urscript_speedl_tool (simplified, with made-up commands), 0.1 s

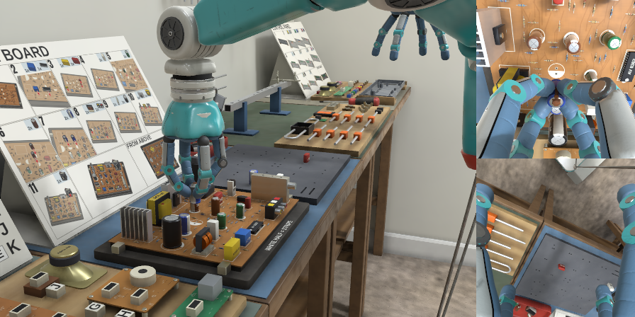R 347 86 1098, 0 100 0, -64 0 -77, 126, tips 0 -73 123, 72 0 123, 0 72 123, -72 0 123. L -61 244 712, 0 100 0, 90 0 43, 9, tips 0 11 122, 11 0 122, 0 -11 122, -12 0 122. Base. Camera 296, 0 27 96, 100 0 0

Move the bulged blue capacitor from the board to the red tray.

right: speedl(in_tool([0.000, 0.000, 0.000, 0.00, 0.00, 0.00]), a=5)
right: rq_move(0)
right: set_thumb([0.000, 0.000, 0.000])
right: set_index([0.000, 0.000, 0.000])
right: set_middle([0.000, 0.000, 0.000])
right: set_ring([0.000, 0.000, 0.000])
left: speedl(in_tool([0.000, 0.000, 0.000, 0.00, 0.00, 0.00]), a=5)
left: rq_move(255)
left: set_thumb([0.000, 0.000, 0.000])
left: set_index([0.000, 0.000, 0.000])
left: set_middle([0.000, 0.000, 0.000])
left: set_ring([0.000, 0.000, 0.000])
set_base([0.000, 0.000, 0.00])
